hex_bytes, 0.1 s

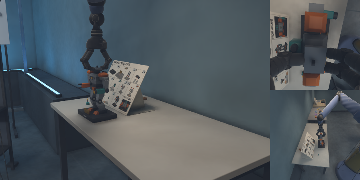R -204 185 1340, -4 100 -2, -82 -4 -57, 34, tips 0 -29 158, 15 28 159, -15 27 159. Base. Camera 437, 0 21 98, 100 0 0

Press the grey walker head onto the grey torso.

8017FD7FC800800800E09800800800800800800800800800800800800
